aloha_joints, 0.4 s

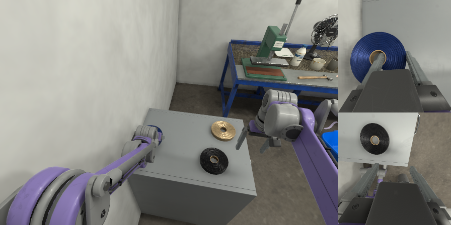R joints 7 10 89 1 80 -7, 453 -233 220, 0 0 -100, 0 -100 0, 80. L joints -1 18 125 -1 44 1, 550 172 74, 58 0 -81, 0 -100 0, 55. Torso joints 205. Camera 42 15 774, 70 13 -70, 18 -98 0
[-0.010, 0.306, 2.176, -0.009, 0.765, 0.014, 0.69, 0.120, 0.169, 1.557, 0.022, 1.390, -0.121, 1.00, 0.205]

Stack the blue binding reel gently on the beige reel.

[-0.028, 0.308, 2.161, -0.005, 0.763, 0.002, 0.57, 0.121, 0.169, 1.558, 0.022, 1.390, -0.122, 1.00, 0.205]
